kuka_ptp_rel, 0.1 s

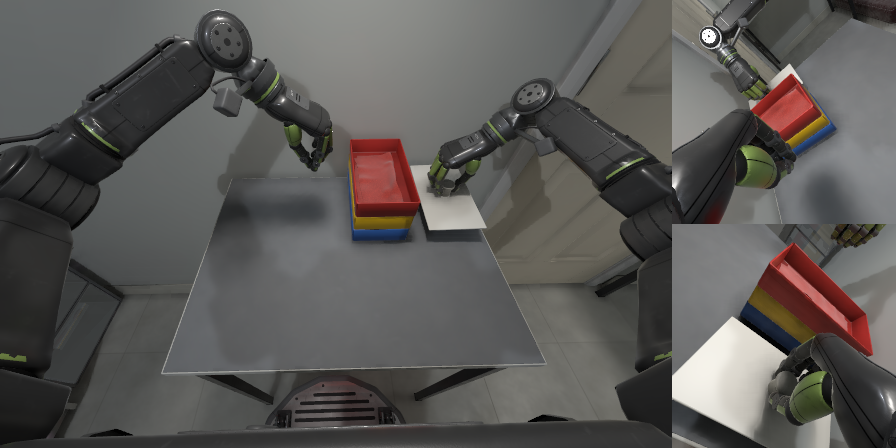R joints 79 46 -72 61 114 -86 -76, 548 -283 70, 0 -1 -100, 0 100 -1, 17, tips 15 31 124, 21 63 126, 4 63 126, -12 55 122, -28 57 109. L joints 87 28 -67 84 103 -78 -35, 505 33 182, 7 0 -100, 0 100 0, 0, tips 14 -45 123, 21 -51 126, 4 -50 125, -12 -51 122, -28 -53 109. Torso joints 306. Base. Camera 100 -3 488, 63 -2 -77, -3 -100 0

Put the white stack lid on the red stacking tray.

R: PTP_REL {A1 0.69, A2 -0.06, A3 0.09, A4 -0.12, A5 0.09, A6 -0.62, A7 0.38}
R: GRIP(2.2)
L: PTP_REL {A1 -0.30, A2 0.09, A3 -0.11, A4 0.17, A5 -0.17, A6 0.26, A7 -0.07}
L: GRIP(0.5)
SET_torso({t1 2.9})
